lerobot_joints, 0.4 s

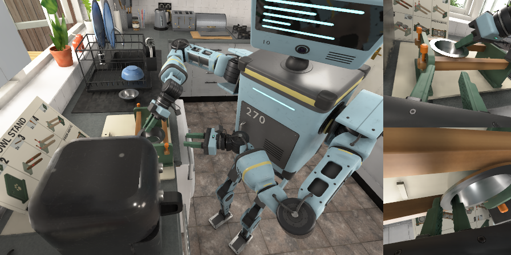R joints 114 82 -115 134 -137 57 -102, 439 -351 115, 68 2 -74, 12 98 13, 16. L joints 72 10 -97 121 -17 -64 -100, 346 -173 134, 63 -75 -17, -76 -64 1, 40. Torso joints 503. Base. Camera 724 281 708, -50 -57 -65, -78 62 5
{"right_j1.pos": 113.8, "right_j2.pos": 81.6, "right_j3.pos": -115.1, "right_j4.pos": 134.4, "right_j5.pos": -136.7, "right_j6.pos": 57.2, "right_j7.pos": -102.1, "right_grip.pos": 15, "left_j1.pos": 72.1, "left_j2.pos": 9.6, "left_j3.pos": -97.2, "left_j4.pos": 121.4, "left_j5.pos": -17.0, "left_j6.pos": -63.8, "left_j7.pos": -100.1, "left_grip.pos": 36, "t1.pos": 503.3, "forward.pos": 0.0, "left.pos": 0.0, "turn_left.pos": 0.0}

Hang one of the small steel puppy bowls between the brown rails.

{"right_j1.pos": 113.3, "right_j2.pos": 81.7, "right_j3.pos": -115.2, "right_j4.pos": 134.4, "right_j5.pos": -137.3, "right_j6.pos": 56.9, "right_j7.pos": -101.7, "right_grip.pos": 0, "left_j1.pos": 72.1, "left_j2.pos": 9.6, "left_j3.pos": -97.2, "left_j4.pos": 121.4, "left_j5.pos": -17.0, "left_j6.pos": -63.8, "left_j7.pos": -100.1, "left_grip.pos": 36, "t1.pos": 503.2, "forward.pos": 0.0, "left.pos": 0.0, "turn_left.pos": 0.0}
